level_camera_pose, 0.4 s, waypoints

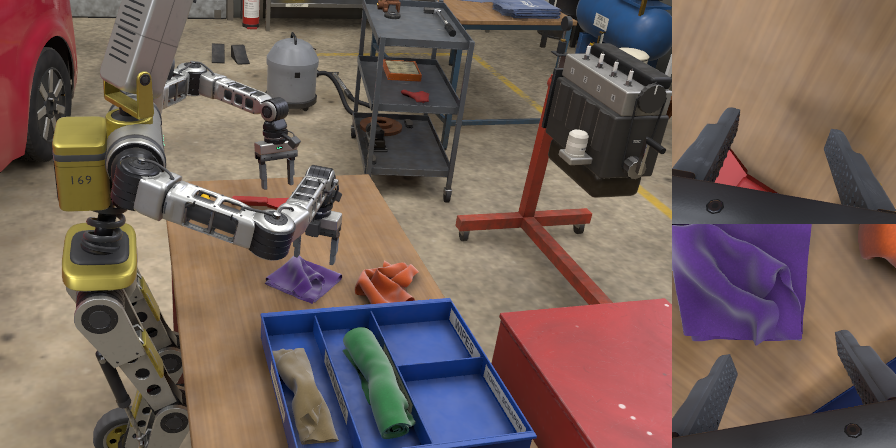R 23 1013 1644, 0 100 0, 96 0 -28, 80. L -92 985 1975, 9 98 -16, -88 1 -47, 70. Base. Camera 1130, 4 49 87, 100 -7 0
R506753661500600500596500472080 L477746744509598484412501453070 B500500500

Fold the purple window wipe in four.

R507758665500600499600500499060 L477746744509598485412500453070
